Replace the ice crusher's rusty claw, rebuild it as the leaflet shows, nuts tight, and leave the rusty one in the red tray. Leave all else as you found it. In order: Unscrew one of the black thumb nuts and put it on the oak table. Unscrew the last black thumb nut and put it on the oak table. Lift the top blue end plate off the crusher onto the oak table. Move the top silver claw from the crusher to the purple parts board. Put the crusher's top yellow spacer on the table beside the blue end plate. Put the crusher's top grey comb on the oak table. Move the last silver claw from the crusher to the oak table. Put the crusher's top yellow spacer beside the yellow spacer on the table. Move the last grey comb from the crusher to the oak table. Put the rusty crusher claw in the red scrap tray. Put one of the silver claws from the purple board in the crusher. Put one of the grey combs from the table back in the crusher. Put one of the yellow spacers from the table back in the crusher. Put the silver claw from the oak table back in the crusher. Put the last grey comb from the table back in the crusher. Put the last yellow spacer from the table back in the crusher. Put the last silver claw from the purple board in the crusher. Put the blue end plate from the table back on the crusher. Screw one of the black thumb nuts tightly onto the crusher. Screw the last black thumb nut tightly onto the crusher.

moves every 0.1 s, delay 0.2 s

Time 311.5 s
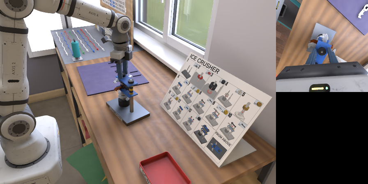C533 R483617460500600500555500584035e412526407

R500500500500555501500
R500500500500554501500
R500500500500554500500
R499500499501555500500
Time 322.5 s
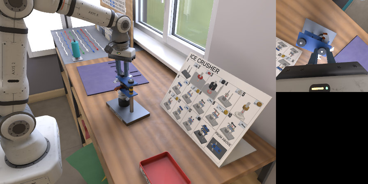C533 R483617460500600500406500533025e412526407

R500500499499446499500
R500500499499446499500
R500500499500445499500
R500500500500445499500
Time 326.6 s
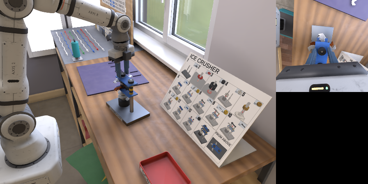C533 R483616460500600500577500563035e412526407

R500500500500554500500
R500500500500554500500
R500500500500555500500
R500499499501555500500
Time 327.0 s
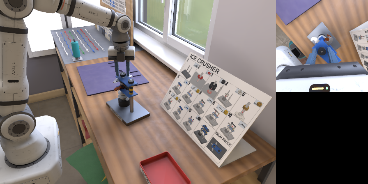C533 R483617460500600500599500486035e412526407

R500499500501554500500
R500500500501554501500
R500500500500554501500
R500500500500555501500
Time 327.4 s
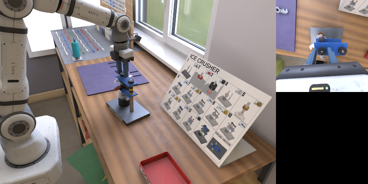C533 R483616460500600500557500418035e412526407

R499500500501555500500
R500500500501554500500
R500499500500554500500
R500500500500554500500
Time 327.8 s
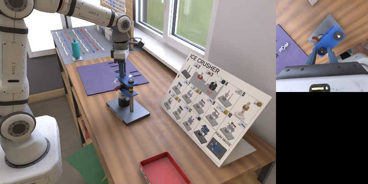C533 R483617460500600500479500402035e412526407

R499500500501555500500
R500500500501555500500
R500500500500554501500
R500500500500554501500
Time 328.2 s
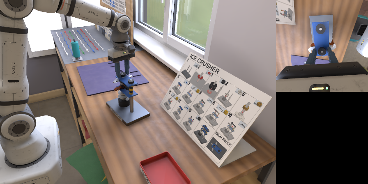C533 R483617460500600500414500449035e412526407

R500499500501555500500
R500499500501555500500
R500500500500542500500
R500500500500520500500
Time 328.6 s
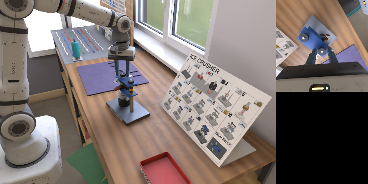C533 R483616460500600500404500528035e412526407

hold
hold
R500500500500500500465
hold
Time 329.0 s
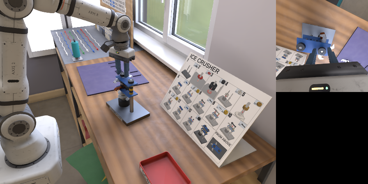C533 R483616460500600500422500562035e412526407

hold
hold
R500500500499487500500
R500500500499466500500
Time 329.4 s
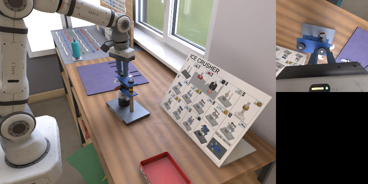C533 R483616460500600500422500563025e412526407

R500500500500451500500
R500500500500446499500
R500500500500445499500
R500500500500445499500
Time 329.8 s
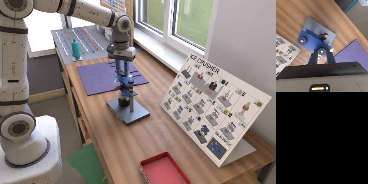C533 R483616460499600500403499524025e412526407

R500500500499446499500
R500500500499446499500
R500500500500445499500
R500500500500445499500
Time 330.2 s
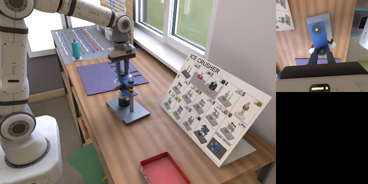C533 R483616460499600500417499445025e412526407

R500500500500446499500
R500500500500446499500
R500500500500445499500
R500500500500445499500
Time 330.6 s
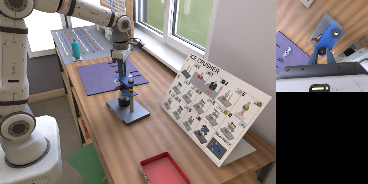C533 R483616460500600500484500401025e412526407

R500500500500446500500
R500500500499446500500
R500500500499445499500
R500500500500445499500
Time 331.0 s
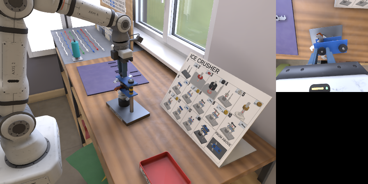C533 R483616460500600500561501421025e412526407

R500500500500445499500
R500500500499446499500
R500500500499446499500
R500500500500445499500
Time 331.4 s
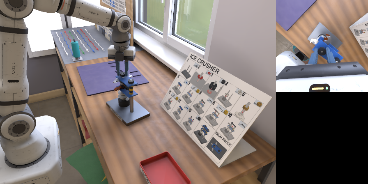C533 R483616460499600500600501492025e412526407

R500500500500445499500
R500500500500446499500
R500500500500446499500
R500500500500445499500
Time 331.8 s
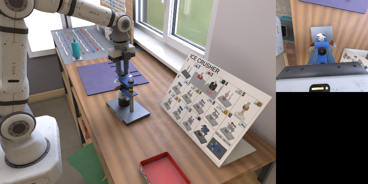C533 R483616460499600500574501567025e412526407

R500500500500445499500
R500500500500445499500
R500500500500458499500
R500500500500480499500
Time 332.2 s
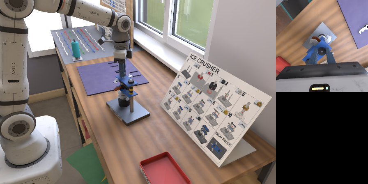C533 R483616460499600500501500600025e412526407

hold
hold
R500500500500500500514
R500500500500500500510
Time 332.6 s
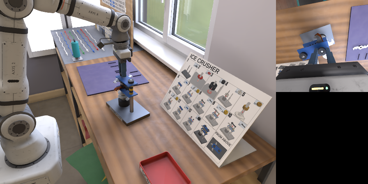C533 R483616460500600500463500593025e412526407

hold
hold
R500500500500504500500
R500500500501523500500
R500500500501543500500
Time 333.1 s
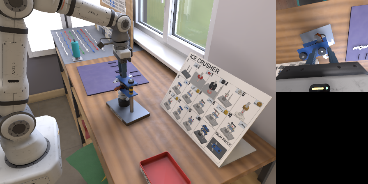C533 R483616460500600500463500593035e412526407

R500499499500552500500
R500499500500554500500
R500500500500555500500
R500500500501555500500
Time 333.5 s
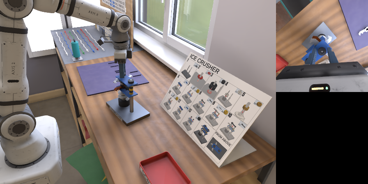C533 R483616460500600500516500599035e412526407

R500500500501554501500
R500500500500554501500
R500500500500555500500
R500500500500555500500
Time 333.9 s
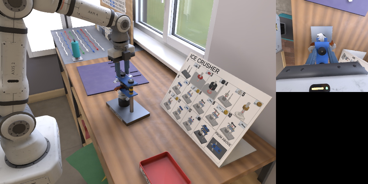C533 R483616460500600500583500555035e412526407

R499499500501554500500
R500500500501554500500
R500500500500555501500
R500500500500555501500
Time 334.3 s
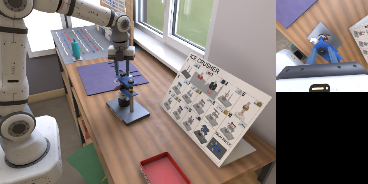C533 R483616460500600500597500476035e412526407

R500500500501554500500
R500500500501554500500
R500499500500555501500
R500500500500555501500
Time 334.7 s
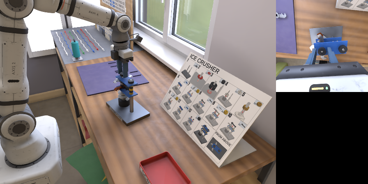C533 R483616460500600500549500413035e412526407

R500500500500554500500
R500500500501554500500
R500500500501554500500
R500500499500554500500
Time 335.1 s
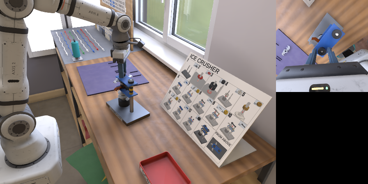C533 R483616460500600500469500405035e412526407

R499499500500555500500
R500500501501555500500
R500500500501554500500
R500500499500554500500
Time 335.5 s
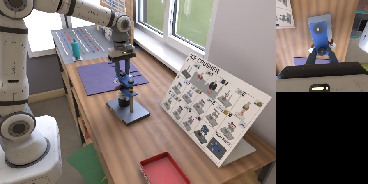C533 R483616460500600500409500458035e412526407

R500499500500555500500
R500500500501551500500
R500500500501531500500
R500500500500511500500
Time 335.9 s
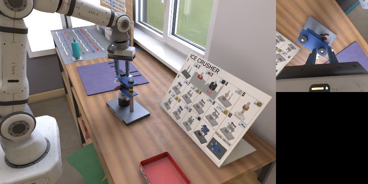C533 R483616460500600500408500538035e412526407

hold
R500500500500500500465
hold
hold
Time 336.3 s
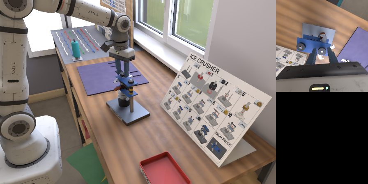C533 R483616460500600500422500562035e412526407

hold
R500499500500496500500
R500499500500477500500
R500499500500456500500
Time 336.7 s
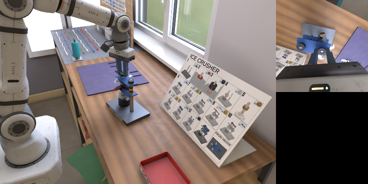C533 R483616460500600500422500562025e412526407

R500499500499447500500
R500499500499446500500
R500499500499445499500
R500499500500445499500
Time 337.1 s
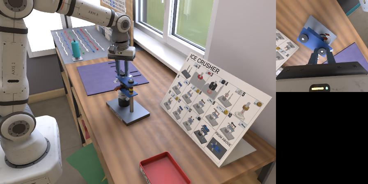C533 R483616460500600500401500513025e412526407

R500499500500445499500
R500499500499445499500
R500499500499445499500
R500499500500445499500
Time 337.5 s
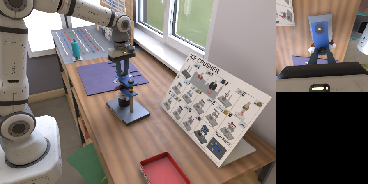C533 R483616460500600500423500436025e412526407

R500499500500445500500
R500499500500445499500
R500499500500445499500
R500499500499445499500
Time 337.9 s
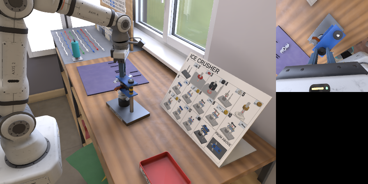C533 R483616460500600500496500400025e412526407

R500499500499445499500
R500499500499445499500
R500499500499445499500
R500499500499445499500
